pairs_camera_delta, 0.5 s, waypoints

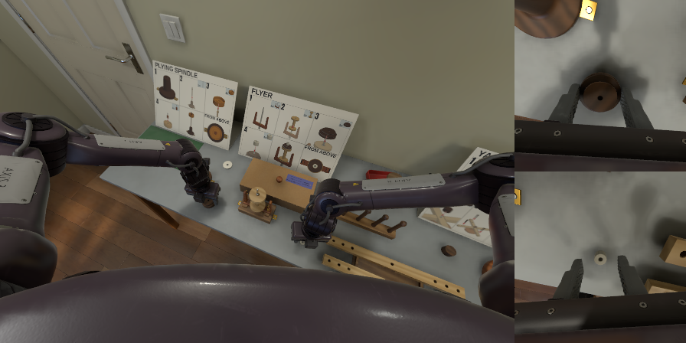R 161 235 691, 0 54 84, 100 5 -3, 44. L -191 113 787, 0 53 85, 98 17 -11, 52. Base. Head 3 57. Camera 750, 0 -54 -84

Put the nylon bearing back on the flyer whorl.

R: position x=+0 y=+0 z=+0 | L: position x=+14 y=-73 z=-114 rotation rx=-0.1 ry=-0.1 rz=-0.3 grip=-10 | base forward=+0 left=+0 turn_left=+0.0
